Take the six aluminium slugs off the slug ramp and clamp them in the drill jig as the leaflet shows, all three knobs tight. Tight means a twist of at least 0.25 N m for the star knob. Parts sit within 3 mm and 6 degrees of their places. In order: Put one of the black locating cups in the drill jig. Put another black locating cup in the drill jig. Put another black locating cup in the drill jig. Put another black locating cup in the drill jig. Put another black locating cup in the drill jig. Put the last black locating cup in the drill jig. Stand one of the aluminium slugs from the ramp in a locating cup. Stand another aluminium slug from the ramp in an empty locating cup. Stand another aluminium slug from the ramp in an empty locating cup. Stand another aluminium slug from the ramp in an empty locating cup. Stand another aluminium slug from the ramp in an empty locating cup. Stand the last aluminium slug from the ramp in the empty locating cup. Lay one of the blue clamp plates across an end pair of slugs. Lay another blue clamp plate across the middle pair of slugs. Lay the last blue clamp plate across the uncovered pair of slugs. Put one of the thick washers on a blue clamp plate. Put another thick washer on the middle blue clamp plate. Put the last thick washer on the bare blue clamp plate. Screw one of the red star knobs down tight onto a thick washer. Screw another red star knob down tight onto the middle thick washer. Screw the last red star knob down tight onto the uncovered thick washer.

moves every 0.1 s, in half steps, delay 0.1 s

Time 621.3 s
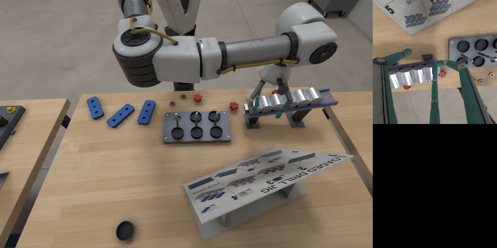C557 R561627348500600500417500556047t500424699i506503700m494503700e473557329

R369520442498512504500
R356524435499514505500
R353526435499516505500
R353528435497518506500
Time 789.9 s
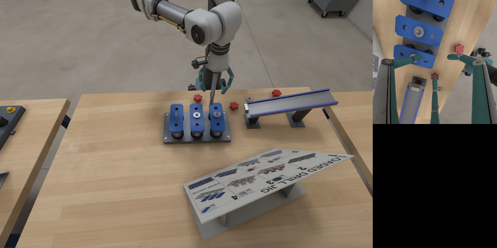C557 R530635377500600499521501598080t500453699i540523700m460523699e461563434

R648536604t500499500
R659538583e588522468
R664540567
R664546548
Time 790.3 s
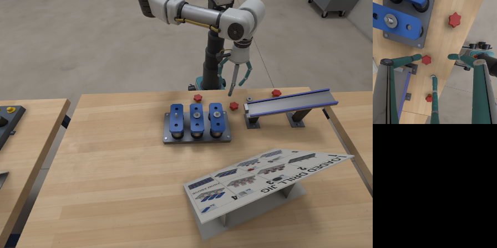C557 R553641391500600500521501598081t500453699i541524700m459524699e473567430

R657554536
R629572527
R596586518
R555588512
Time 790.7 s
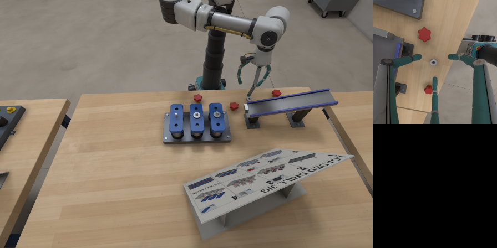C557 R575651396499600500521500598081t500453699i541524700m459524699e492573427

R529578506
R511554503
hold
hold
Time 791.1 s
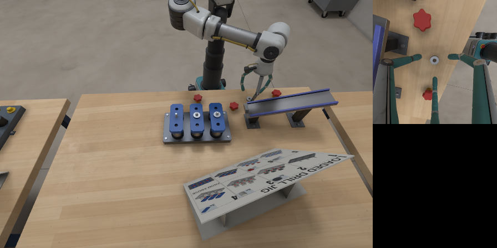C557 R578662397500600500521500598081t500453699i541524700m459524699e495578427

hold
hold
hold
R498516501t500506500i495497500m505497500
R498532501t500511500i490494500m510494500
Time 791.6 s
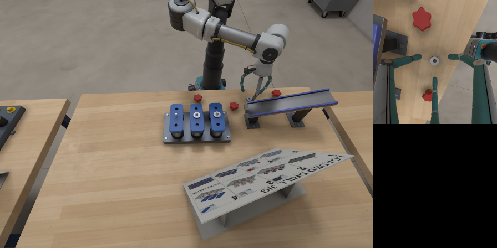C557 R578662397500600500521500598079t500454700i540523700m460523699e495578428

R497540499t500512500i490494500m510494500
R500536500t500512500i490494500m510494500
Rt500512500i489494500m510494500
R501512502500502500500t500512500i489494500m510494500
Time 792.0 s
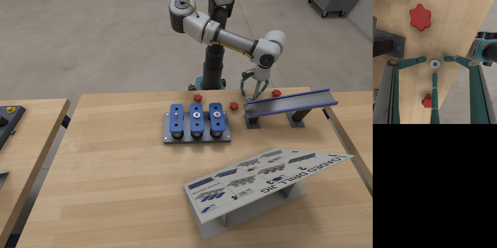C557 R578668396500600500521500598045t500472700i525515700m474515699e496581428

R501504502500500500500t500512500i489494500m510494500
R501502502t500512500i489494500m510494500
R501502502t500503499i497498499m503498499
R501502502498500501500t500506497i491494496m509495496
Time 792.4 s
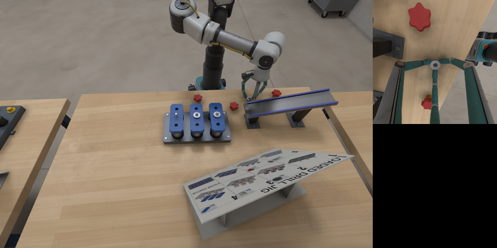C557 R578668396500600500521500598027t500482700i518511700m482510700e496581428

Rt500511495i485491493m516491493
R501498502t500513496i483490494m517490494
R499486503500498500500
R499468503
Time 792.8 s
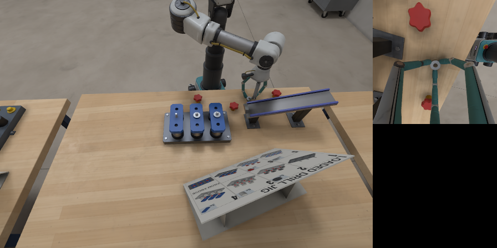C557 R578669396500600500521500598025t500483699i517510699m483510699e496581428

R499442503
R499428503
R499438503
hold
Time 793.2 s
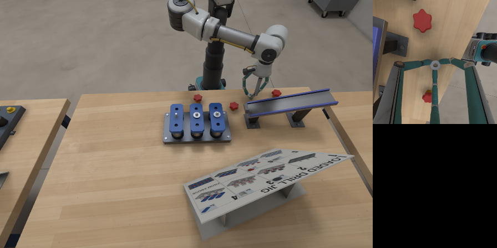C557 R577660396500600500520500598025t500483699i517510699m483510699e494577427

hold
hold
hold
hold
R486464496
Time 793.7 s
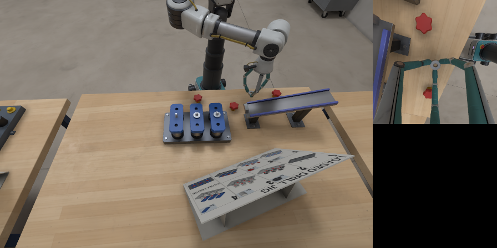C557 R577658396500600500520500598025t500483699i517510699m483510699e494576427

R466430490
R428408472
R394406457
R366420444
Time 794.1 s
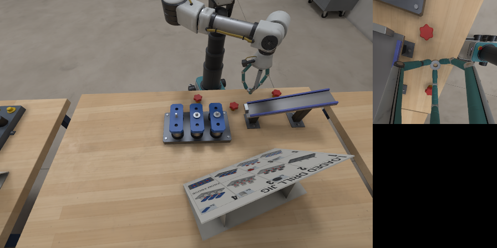C557 R569647392500600500520500598025t500483699i517510699m483510699e486570427

R352432436
R346444434
R346452434
R346460437
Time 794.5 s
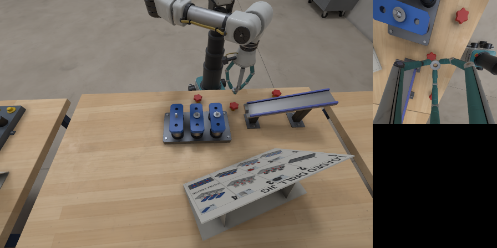C557 R545638382500600500520500598025t500483699i517510699m483510699e471565430

R346464437
R346466437
R345468432
R346472430
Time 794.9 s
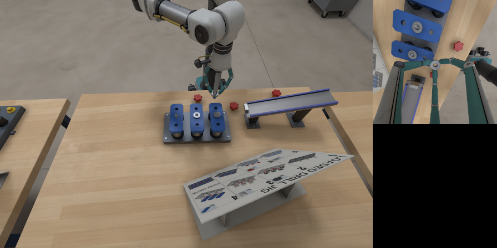C557 R521633371500600500520500598025t500483699i517510699m483510699e459562435

R347476427
R353478430
R366480437
R390494450
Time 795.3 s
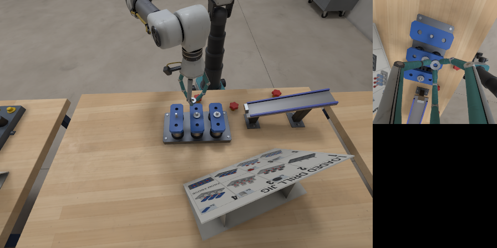C557 R498629359500600501520499598025t500483699i517510699m483510699e455560437

R419512464
R451530480
R476538491
R492530498
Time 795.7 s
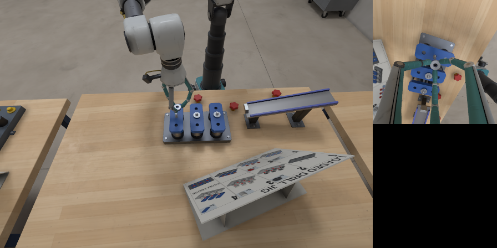C557 R487633354500600500520500598025t500483699i517510699m483510699e455561437

hold
hold
hold
hold
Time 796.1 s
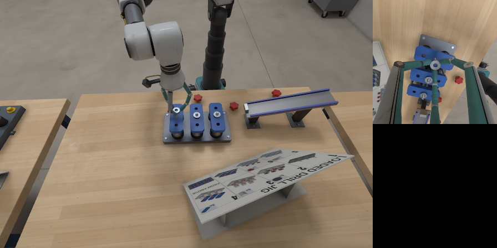C557 R487635353500600500520500598025t500483699i517510699m483510699e455562437

R501506502
R499514503
R498520501
R499518503
R499516503
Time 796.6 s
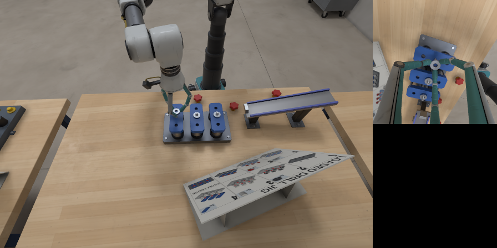C557 R487638353500600500520500598025t500483699i517510699m483510699e455563437

R499512503
R499508503
hold
hold
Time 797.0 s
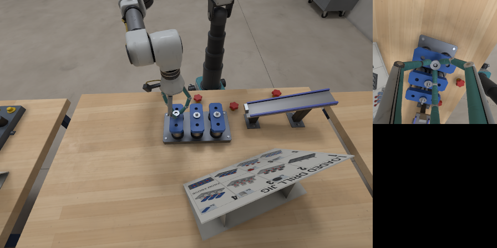C557 R486640353500600500520500598025t500483699i517510699m483510699e455564437

hold
hold
R502506503
R502514503
R503522505
